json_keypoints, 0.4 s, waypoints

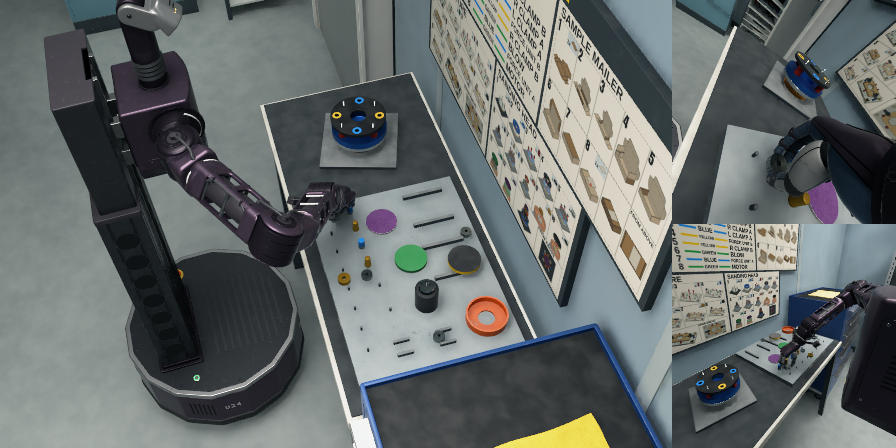R 379 -173 52, 0 0 -100, 58 82 0, 19, tips 14 22 104, 21 54 105, 5 53 105, -8 35 48, -18 35 43. Base. Camera 129 -1400 1577, 12 61 -78, 96 -28 -7
{"arm": {"points": [379.7, -173.5, 171.6, 368.1, -188.8, 51.6, 390.4, -157.1, 51.7], "thumb": [13.7, 22.3, 104.3], "index": [20.5, 54.4, 105.3], "middle": [5.2, 53.0, 104.8], "ring": [-8.1, 35.3, 47.9], "little": [-18.1, 34.9, 43.5]}, "base": [0.0, 0.0, 0.000]}

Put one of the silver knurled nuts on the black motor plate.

{"arm": {"points": [382.7, -164.1, 203.1, 375.3, -173.6, 83.1, 389.3, -153.7, 83.1], "thumb": [13.6, 30.0, 102.5], "index": [19.7, 50.4, 104.3], "middle": [5.1, 49.7, 104.1], "ring": [-8.2, 34.5, 48.4], "little": [-17.9, 34.9, 43.4]}, "base": [-0.2, -0.1, 0.000]}
